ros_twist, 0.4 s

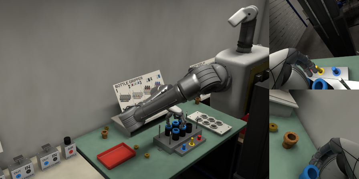R 726 -446 55, 0 0 -100, 82 57 0, 37, tips 14 22 134, 26 75 136, 6 76 135, -11 43 70. L 365 73 152, 0 0 -100, 80 60 0, 54, tips 13 -15 134, 26 -86 135, 7 -85 135, -11 -44 70. Base. Camera -484 1126 1016, 69 -59 -42, -66 -75 -1

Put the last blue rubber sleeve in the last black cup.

right_twist: {linear: {x: -0.088, y: 0.053, z: 0.102}, angular: {x: 0.00, y: 0.01, z: 0.56}}
right_gripper: {position: 0.020}
right_thumb: {thumb_x: 0.001, thumb_y: 0.004, thumb_z: -0.002}
right_index: {index_x: -0.001, index_y: -0.006, index_z: -0.002}
right_middle: {middle_x: 0.000, middle_y: -0.006, middle_z: -0.002}
right_ring: {ring_x: 0.000, ring_y: 0.003, ring_z: -0.006}
left_twist: {linear: {x: 0.049, y: 0.208, z: 0.074}, angular: {x: 0.00, y: -0.01, z: 0.03}}
left_gripper: {position: 0.054}
left_thumb: {thumb_x: 0.000, thumb_y: 0.000, thumb_z: 0.000}
left_index: {index_x: 0.000, index_y: 0.000, index_z: 0.000}
left_middle: {middle_x: -0.002, middle_y: -0.002, middle_z: 0.000}
left_ring: {ring_x: 0.000, ring_y: 0.000, ring_z: 0.000}
cmd_vel: {linear: {x: 0.000, y: 0.000}, angular: {z: 0.000}}
